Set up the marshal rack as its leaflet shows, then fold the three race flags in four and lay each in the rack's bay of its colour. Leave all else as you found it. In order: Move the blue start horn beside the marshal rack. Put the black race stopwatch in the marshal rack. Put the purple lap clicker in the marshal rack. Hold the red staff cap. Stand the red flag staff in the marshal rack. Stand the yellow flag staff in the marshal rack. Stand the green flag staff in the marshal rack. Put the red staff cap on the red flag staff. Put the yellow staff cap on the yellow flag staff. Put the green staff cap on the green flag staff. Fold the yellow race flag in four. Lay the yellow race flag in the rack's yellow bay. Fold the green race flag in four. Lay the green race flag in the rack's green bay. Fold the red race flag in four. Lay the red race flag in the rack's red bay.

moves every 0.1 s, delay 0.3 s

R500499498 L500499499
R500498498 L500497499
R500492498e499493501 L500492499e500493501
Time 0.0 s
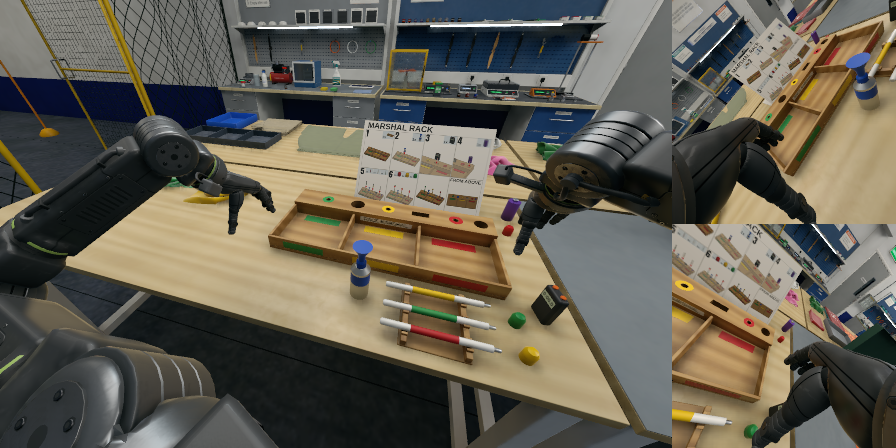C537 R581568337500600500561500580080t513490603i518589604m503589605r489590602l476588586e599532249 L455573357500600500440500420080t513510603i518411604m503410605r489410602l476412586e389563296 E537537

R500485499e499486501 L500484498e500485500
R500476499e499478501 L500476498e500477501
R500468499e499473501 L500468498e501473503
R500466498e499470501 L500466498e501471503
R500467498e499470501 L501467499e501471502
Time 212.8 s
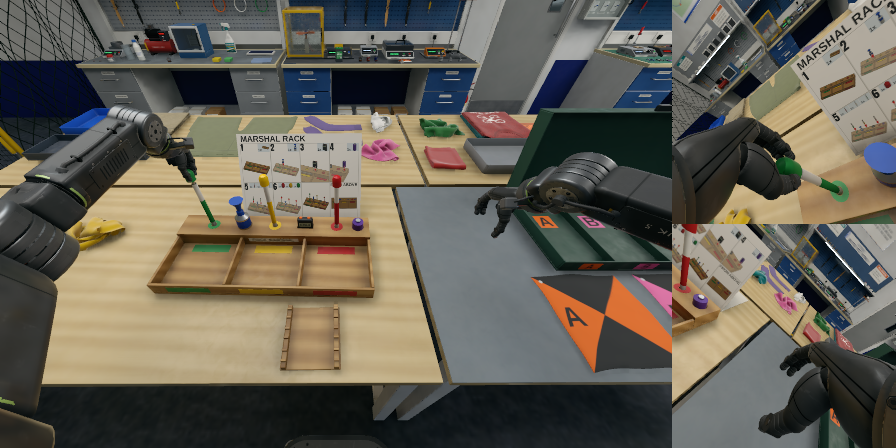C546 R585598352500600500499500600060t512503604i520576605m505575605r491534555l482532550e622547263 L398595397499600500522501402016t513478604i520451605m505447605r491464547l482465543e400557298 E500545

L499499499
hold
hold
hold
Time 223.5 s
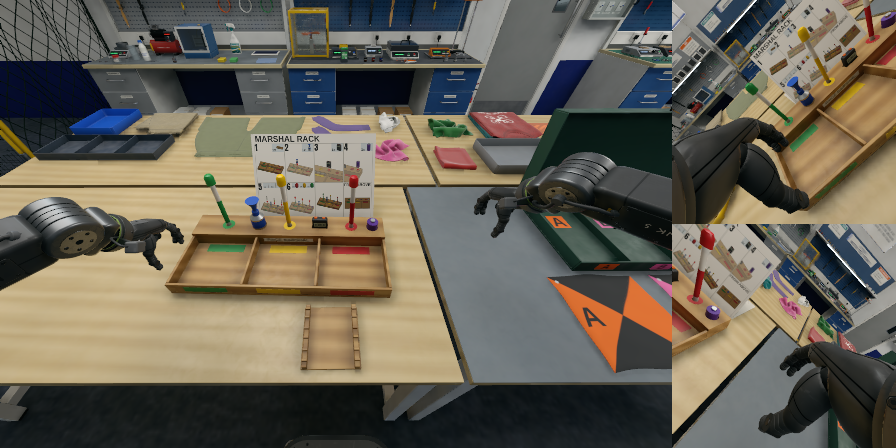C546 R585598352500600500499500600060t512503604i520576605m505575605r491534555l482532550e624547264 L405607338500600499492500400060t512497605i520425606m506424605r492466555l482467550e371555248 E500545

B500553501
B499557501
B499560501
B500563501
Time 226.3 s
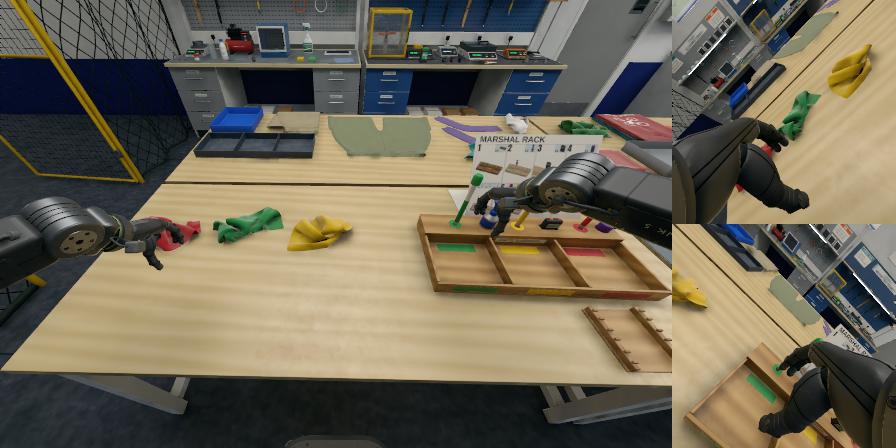C546 R585598352500600500499500600060t512503604i520576605m505575605r491534555l482532550e623547264 L406607338501600499492500400060t512497605i520425606m506424605r492466555l482467550e370555248 E500545

B500530500
B500524501
B500519500
B500514500
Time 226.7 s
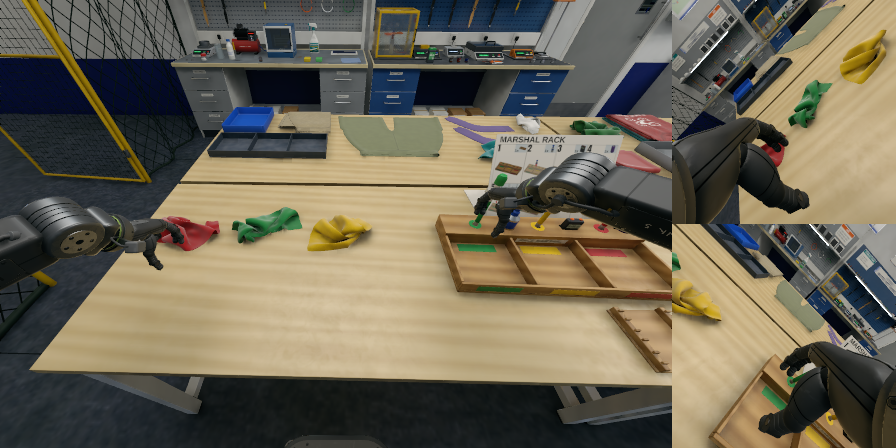C546 R585598352500600500499500600060t512503604i520576605m505575605r491534555l482532550e623547264 L406607338501600499492500400060t512497605i520425606m506424605r492466555l482467550e370555248 E500545

B500509500
hold
hold
hold
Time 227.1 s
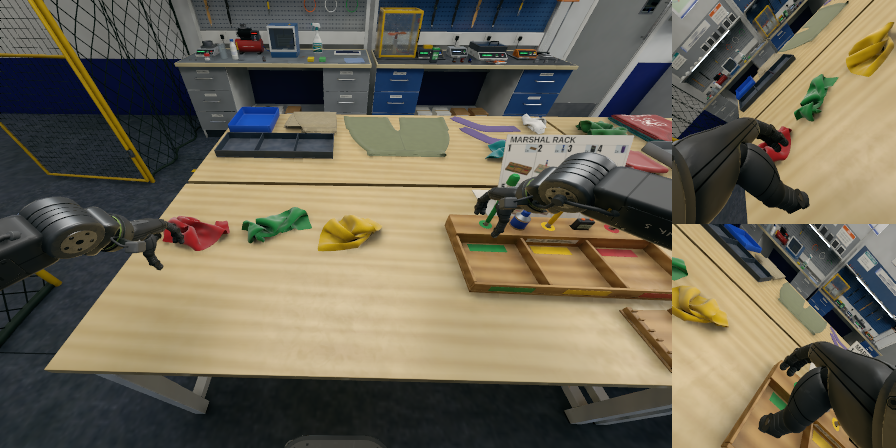C546 R585598352500600500499500600060t512503604i520576605m505575605r491534555l482532550e623547264 L406607338501600499492500400060t512497605i520425606m506424605r492466555l482467550e370555248 E500545

hold
hold
hold
Li500499500
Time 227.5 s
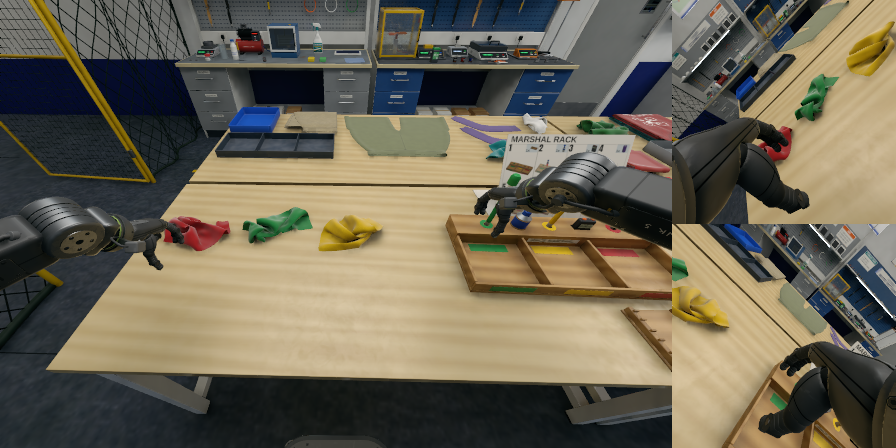C546 R585598352500600500499500600060t512503604i520576605m505575605r491534555l482532550e622547264 L406607338500600499492500400060t512497605i520425606m506424605r492466555l482467550e369555248 E500545

Lt500502500i499497500m500499500r500501501
Lt500506500i499493500m499495501r500501513l501502505
Lt501510500i498492500m498490501r499490535l501498523
Lt501511499i498492499m498488500r497460545l497477539
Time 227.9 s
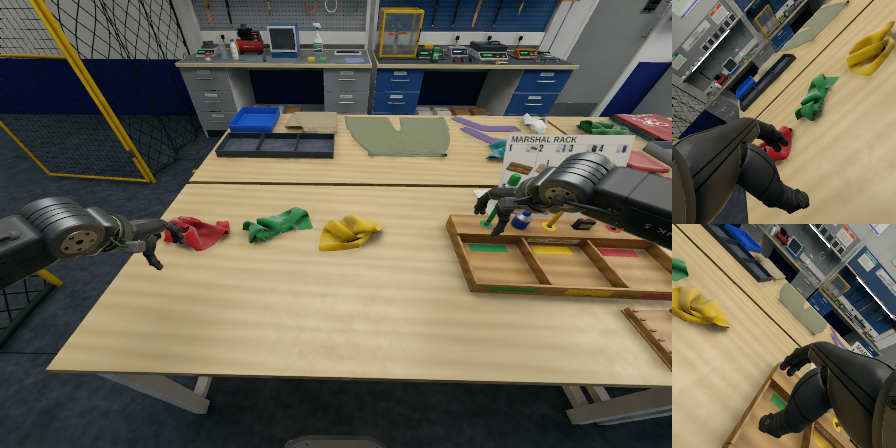C546 R585598352500600500499500600060t512503604i520576605m505575605r491534555l482532550e623547264 L406607338500600499492500400062t512498605i520423606m506424605r492466556l482468551e369555248 E500545

Li499493499r498447533l493452533
Lm499495499r499454513l493448513
Li500497499r500480500l498468498
Lm500499500r500490498l500486494
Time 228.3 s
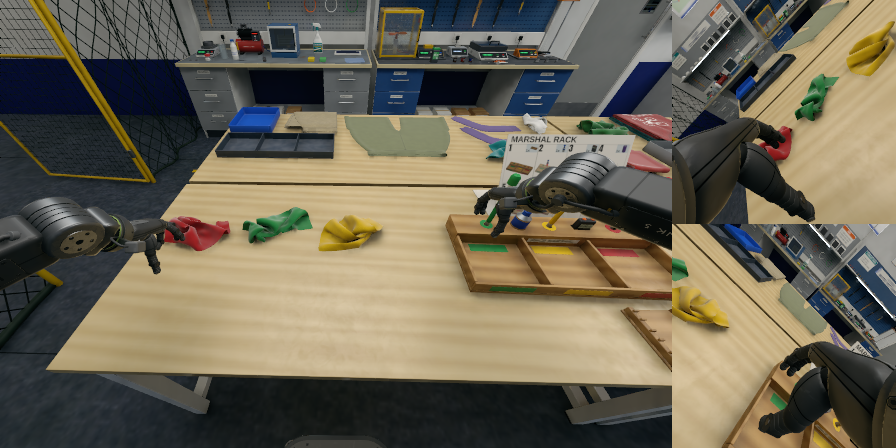C546 R585598352500600500499500600060t512503604i520576605m505575605r491534555l482532550e623547264 L406607338500600499492500400080t513509604i518414605m504412606r489435602l479449590e369555248 E500545

Ll500494497
Rt500498500i500502500m500501500r500499502 Ll500495497
Rt500494501i499507501m499505501r500499513l501498505 Lr500499500
Rt500490500i498510500m499510501r499508534l501502523
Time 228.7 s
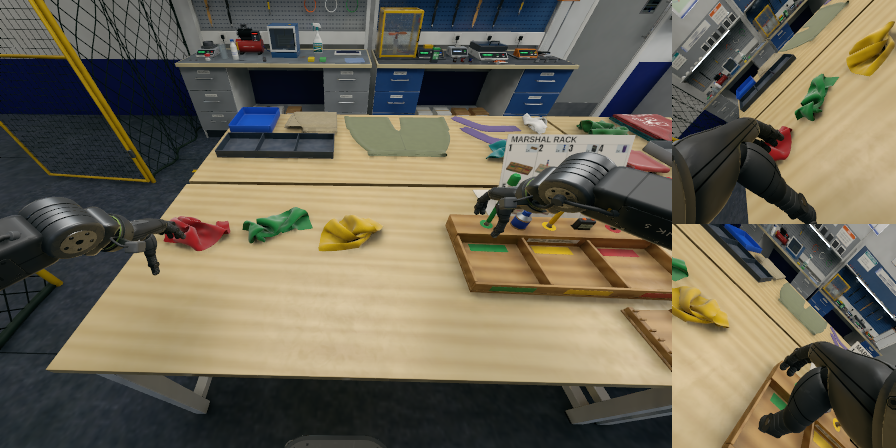C546 R585598352500600500499500600060t512503604i520576605m505575605r491534555l482532550e623547264 L406607338500600499492500400080t513510603i518411604m503410605r489411602l477415587e369555248 E500545

Rt500489499i498508499m498512500r497540545l497523539
Ri498506498m499509499r498553534l493550532
Ri499504499m499505499r499544514l493550514
Rr500524499l496535497
